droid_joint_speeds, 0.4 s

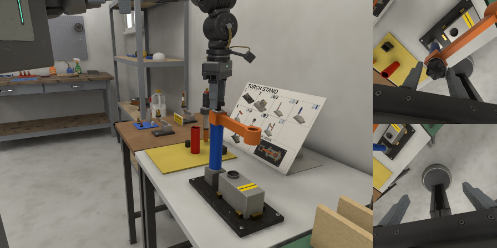R joints 124 10 -85 117 -84 35 -160, 383 -53 497, 0 0 -100, 0 -100 0, 110. L joints 102 30 -114 92 -72 9 129, 562 261 269, 0 0 -100, -39 -92 0, 49. Torso joints 933. Camera 533 -470 432, -8 95 -30, 100 9 0

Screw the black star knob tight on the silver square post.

[0.00, 0.00, 0.00, 0.00, 0.00, 0.00, 0.00, 0.00, -0.01, -0.01, 0.01, 0.00, -0.01, 0.00, 0.04, 0.92, 0.000]
